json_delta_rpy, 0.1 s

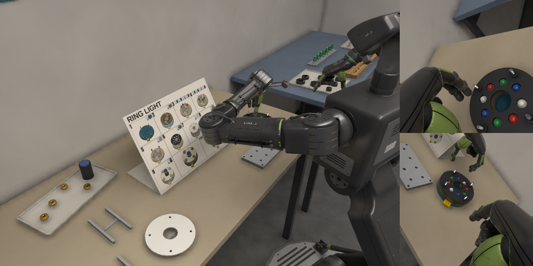R 328 -230 1040, 0 2 -100, 71 71 1, 72, tips 15 -12 123, 15 105 124, 7 44 75, -10 40 67, -21 39 59. L 497 34 958, 8 1 -100, -87 48 -6, 58, tips 15 -10 124, 24 -83 125, 6 -84 125, -10 -40 66, -21 -39 60. Base. Camera -365 853 1614, 71 -44 -55, -54 -84 -2

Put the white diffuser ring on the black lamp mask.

{"left": {"position": {"x": -9.9, "y": 16.5, "z": 4.2}, "rotation": {"roll": 0.0, "pitch": 0.5, "yaw": 3.3}}}
